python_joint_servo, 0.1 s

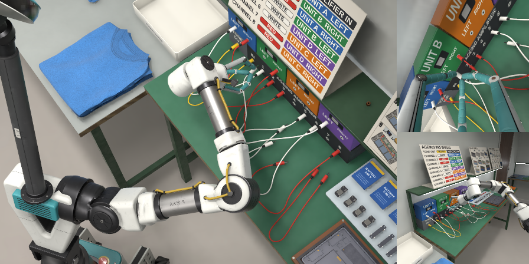R joints -15 112 59 110 -113 87 70, 678 -445 138, 63 -44 -64, -53 37 -77, 13, tips 0 -24 200, 7 -1 197, -7 2 197. Torso joints 120. Base. Camera -341 -786 1829, 41 22 -89, 33 -94 -9
arm.servo_j([-0.262, 1.949, 1.029, 1.927, -1.973, 1.521, 1.215])
arm.gripper.move(0.013)
arm.move_thumb(0.000, -0.024, 0.200)
arm.move_index(0.007, -0.001, 0.197)
arm.move_middle(-0.007, 0.002, 0.197)
torso.move(0.120)
base.move(0.000, 0.000, 0.000)

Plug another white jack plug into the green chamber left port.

arm.servo_j([-0.323, 2.026, 1.011, 1.878, -1.983, 1.467, 1.277])
arm.gripper.move(0.016)
arm.move_index(-0.009, -0.002, 0.191)
arm.move_middle(0.009, -0.001, 0.191)
